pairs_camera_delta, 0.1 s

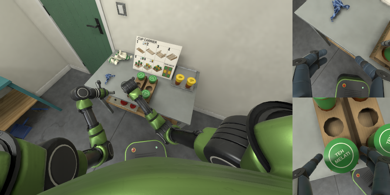R -111 -56 816, 22 17 96, 85 45 -27, 94, tips 0 -56 145, 12 54 147, -12 55 146. L -302 -27 750, -8 1 100, 99 -13 8, 69, tips 0 44 144, 12 -43 145, -12 -42 145. Base. Head -6 60. Camera 1536, 0 -50 -87

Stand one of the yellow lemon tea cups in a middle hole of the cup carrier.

R: position x=+0 y=-6 z=-11 grip=+1 thumb thumb_x=+0 thumb_y=+0 thumb_z=+0 index index_x=+0 index_y=+1 index_z=+0 middle middle_x=+0 middle_y=+0 middle_z=+0 | L: position x=+0 y=+0 z=+0 grip=+1 thumb thumb_x=+0 thumb_y=+0 thumb_z=+0 index index_x=+0 index_y=+0 index_z=+0 middle middle_x=+0 middle_y=+0 middle_z=+0 | base forward=+0 left=+0 turn_left=+0.0 | head pan=-0.1 tilt=-0.1
